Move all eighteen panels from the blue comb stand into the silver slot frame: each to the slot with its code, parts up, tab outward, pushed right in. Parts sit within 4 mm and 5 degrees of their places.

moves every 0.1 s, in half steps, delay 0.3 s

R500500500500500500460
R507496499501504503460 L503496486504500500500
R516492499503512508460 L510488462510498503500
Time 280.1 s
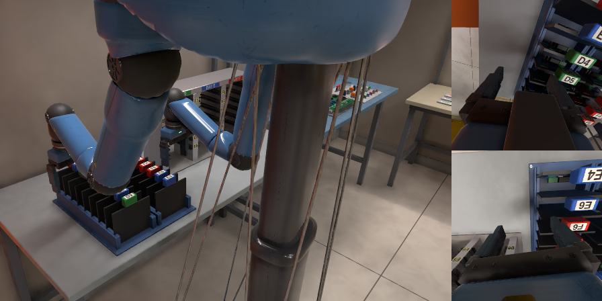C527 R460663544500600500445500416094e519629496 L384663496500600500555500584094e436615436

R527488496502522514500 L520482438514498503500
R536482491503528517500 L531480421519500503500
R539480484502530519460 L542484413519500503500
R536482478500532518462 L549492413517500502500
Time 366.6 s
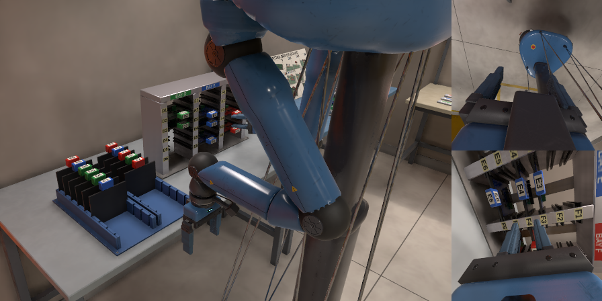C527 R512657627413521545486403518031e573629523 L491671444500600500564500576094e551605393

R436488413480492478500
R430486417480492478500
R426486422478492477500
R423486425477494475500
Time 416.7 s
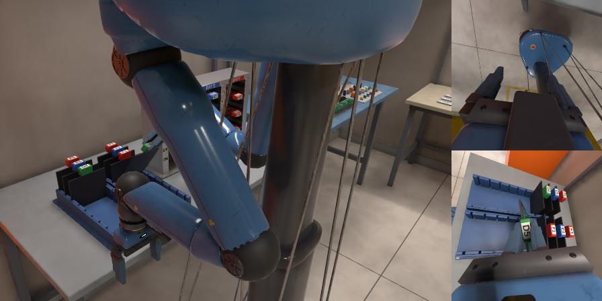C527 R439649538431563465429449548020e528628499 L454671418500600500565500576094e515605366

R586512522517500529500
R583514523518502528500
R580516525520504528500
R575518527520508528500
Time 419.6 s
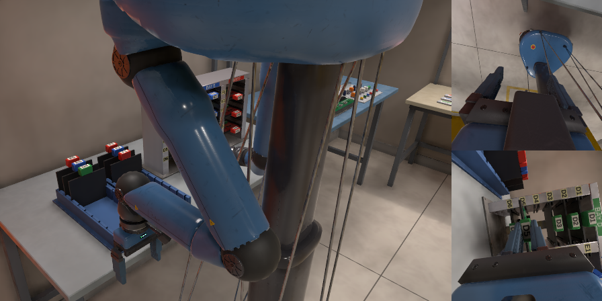C527 R473669581402499521501400499020e536629499 L454671417500600500565500576094e515605366

R490498511500500500515
R497498503500500500511
R500498500
hold
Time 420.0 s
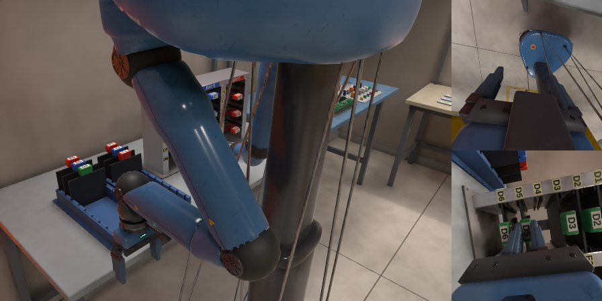C527 R462669590402499521501400499020e533627511 L454671418500600500565500576094e514605366

hold
hold
hold
hold
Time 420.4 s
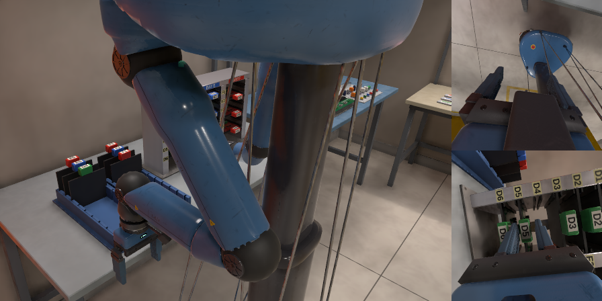C527 R462669590402499521500400499035e533626511 L454671417500600500565500576094e515605366

hold
R524500479
R545502457
R544500441491500488500
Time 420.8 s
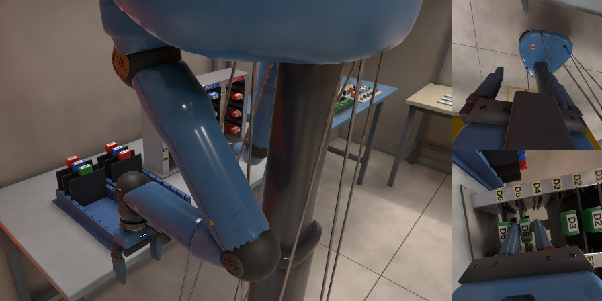C527 R462669590402499521501400499031e533626511 L454671417500600500565500576094e514605366

R534496436483500477500
R529490442478500471500
R524486456478500471500
R510486472478498471500
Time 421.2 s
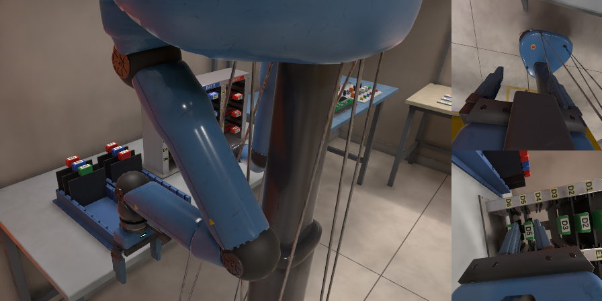C527 R470669581403507521494400504031e536629500 L454671418500600500565500576094e514605366

R493488485476494472500
R476492489476492472500
R464494487476492472500
R452496481478494473500
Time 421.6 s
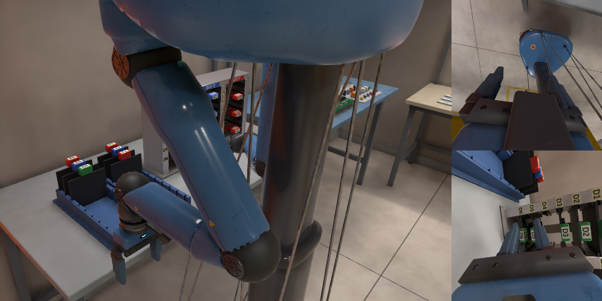C527 R474666572407532517471406520031e538629484 L454671417500600500565500576094e514605366

R441496475479494469500
R433494468482496468500
R427490461484498469500
R424486456486500467500
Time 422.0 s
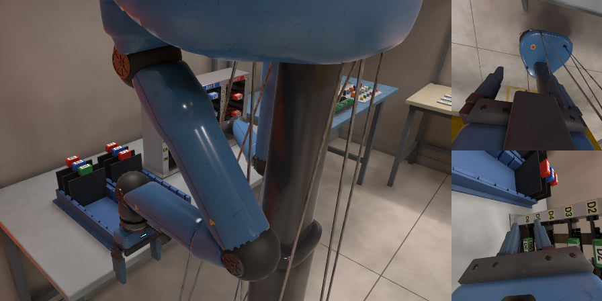C527 R465665568416554505451420533031e538630488 L454671418500600500565500576094e514605366

R423484453487502466500
R423480455489506464500
R424476458491508465500
R428476464493510466500
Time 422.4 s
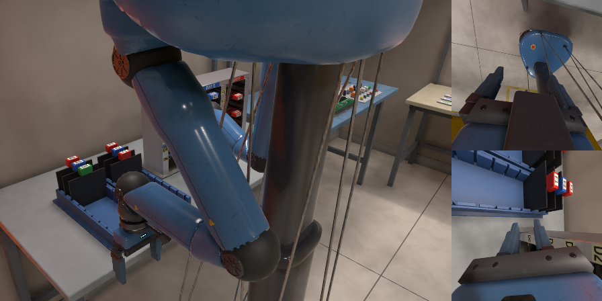C527 R449663559433574497432439541031e534629494 L454671417500600500565500576094e514605366

R431478473493512466500
R434482483492514468500
R437486492492516468500
R439496504491516467500
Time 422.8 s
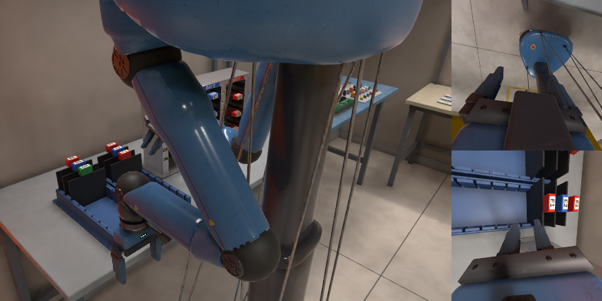C527 R432658550455589497421462549031e521627502 L454671417500600500565500576094e514605366

R442504513489514471500
R455510520490512475500
R470512519492508482500
R485508514495506490500
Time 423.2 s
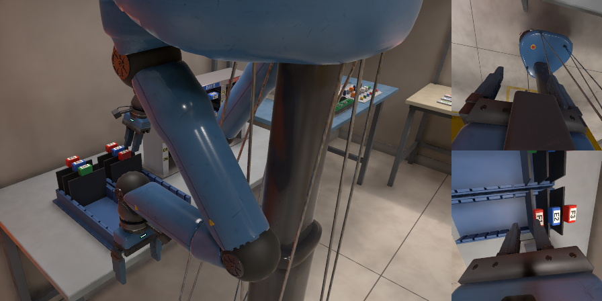C527 R418656549478597495421486560031e500618511 L454671417500600500565500576094e514605366

R494504506498502495500
R497502501498500499500
R500500500
hold
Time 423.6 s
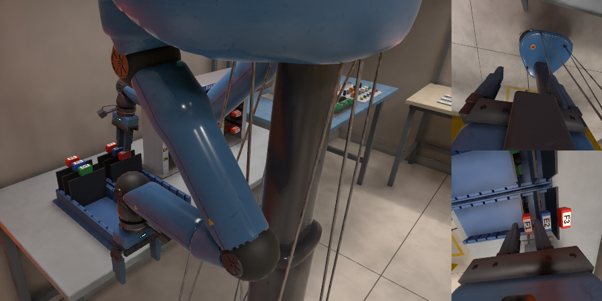C527 R412659553490599490424499565031e487608518 L454671418500600500565500576094e514605366

hold
R500524500
R502544501500502500500
R502540501
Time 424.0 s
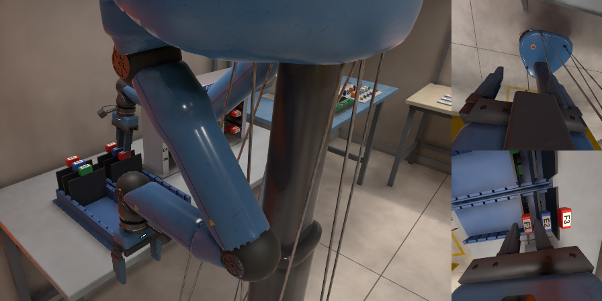C527 R412659553490599489424500565031e486607518 L454671417500600500565500576094e515605366

R500522500500500500469
R500510500
R500504500
hold
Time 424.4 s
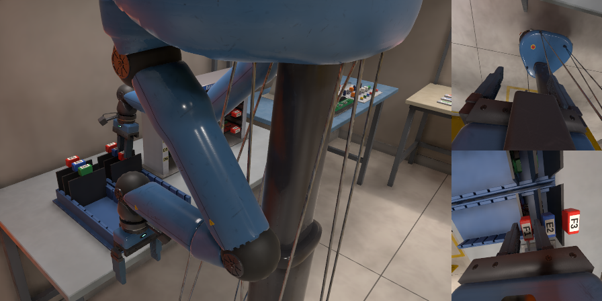C527 R412666553491599489425500566031e486608518 L454671417500600500565500576094e515605366

hold
hold
hold
R500472500
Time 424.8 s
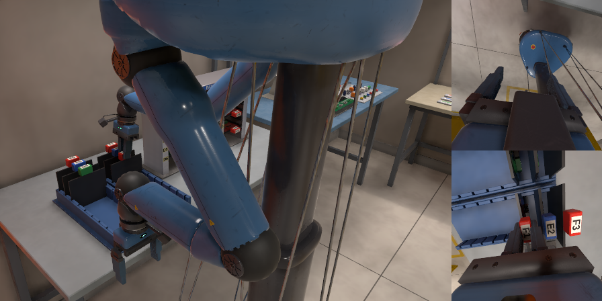C527 R412667553490599489424500566020e486607518 L454671417500600500565500576094e514605366

R500442500
R500418500
R505408498502500501500
R532440494505500510500
R562482488507500517500
